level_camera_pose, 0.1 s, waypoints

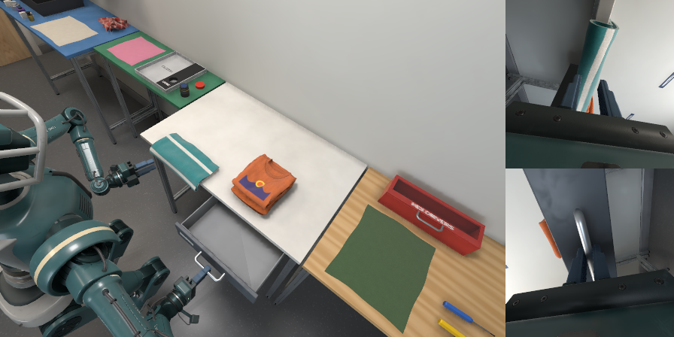R -77 965 258, 63 16 76, -10 99 -13, 12. L -353 896 669, 79 4 62, 2 -100 4, 28. Base. Camera 1690, 7 80 60, 100 -9 0
R481741314563516576490599487012 L412724417579504562502400504028 B500500500

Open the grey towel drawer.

R479741313563517576490599487000 L412724417579506562503400505028
